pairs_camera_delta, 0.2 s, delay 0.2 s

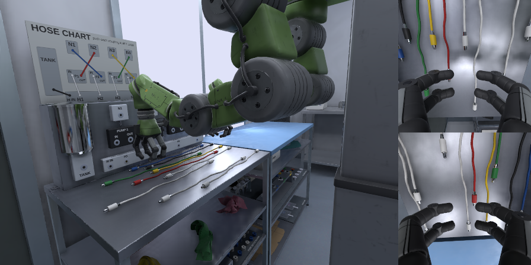R 105 24 1049, 5 98 18, -74 -9 67, 36, tips 18 -26 131, 18 26 130, -18 26 130, -18 -26 130. L -174 98 719, 5 98 18, 74 8 -67, 36, tips 18 26 130, 18 -26 130, -18 -26 131, -18 26 131. Base. Camera 1163, -5 -98 -18

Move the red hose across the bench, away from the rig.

R: position x=-13 y=+46 z=+25 rotation rx=+0.6 ry=+0.2 rz=-0.8 thumb thumb_x=+0 thumb_y=+0 thumb_z=+0 ring ring_x=+0 ring_y=-1 ring_z=+0 | L: position x=-26 y=+44 z=+35 rotation rx=-0.8 ry=+0.0 rz=+0.7 grip=-1 thumb thumb_x=+0 thumb_y=-1 thumb_z=+0 index index_x=+0 index_y=+1 index_z=+0 middle middle_x=+0 middle_y=+1 middle_z=+0 ring ring_x=+0 ring_y=-1 ring_z=+0 | base forward=+0 left=+0 turn_left=+0.0
